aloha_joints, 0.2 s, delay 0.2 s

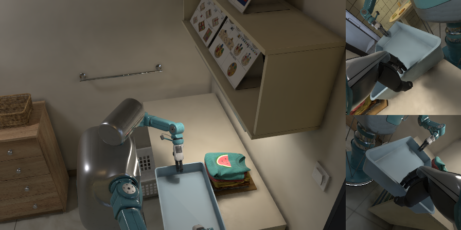R joints 73 85 -83 113 117 -58 -75, 363 -328 63, 0 0 -100, 4 100 0, 37, tips 15 21 124, 21 72 126, 4 73 125. L joints 46 52 -46 120 86 -73 -40, 380 154 62, -1 0 -100, 4 100 -1, 37, tips 15 -22 124, 21 -72 125, 4 -74 125. Torso joints 265. Base. Camera 127 -1086 1378, 15 79 -60, 98 -21 -3
[0.800, 0.900, -0.811, 2.096, 1.500, -1.277, -0.697, 0.38, 0.015, -0.022, 0.124, 0.021, -0.072, 0.125, 0.004, -0.074, 0.125, 1.279, 1.484, -1.449, 1.974, 2.049, -1.011, -1.301, 0.38, 0.015, 0.021, 0.124, 0.021, 0.072, 0.126, 0.004, 0.073, 0.125, 0.265, 0.000, 0.000, 0.000]

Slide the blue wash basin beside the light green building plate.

[0.791, 0.898, -0.817, 2.088, 1.490, -1.268, -0.706, 0.40, 0.015, -0.020, 0.124, 0.021, -0.074, 0.125, 0.004, -0.074, 0.125, 1.269, 1.478, -1.455, 1.968, 2.045, -1.000, -1.303, 0.40, 0.015, 0.020, 0.124, 0.021, 0.073, 0.125, 0.004, 0.073, 0.125, 0.265, 0.000, 0.000, 0.000]
